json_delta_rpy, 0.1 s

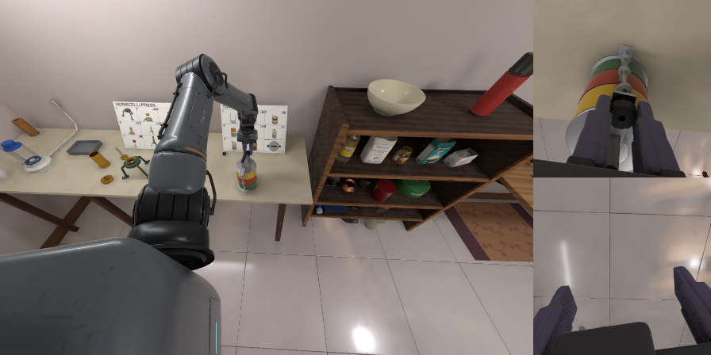R 574 -254 887, 0 0 -100, 0 -100 0, 94. L 197 771 976, -5 -11 -99, 95 -31 -1, 23. Base. Head 80 52. Camera 173 74 1639, 11 60 -79, 98 -17 0

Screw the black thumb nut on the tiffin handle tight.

{"left": {"position": {"x": 0.3, "y": -0.1, "z": -0.5}, "rotation": {"roll": -0.2, "pitch": -1.2, "yaw": -11.8}, "grip": 0.15}}
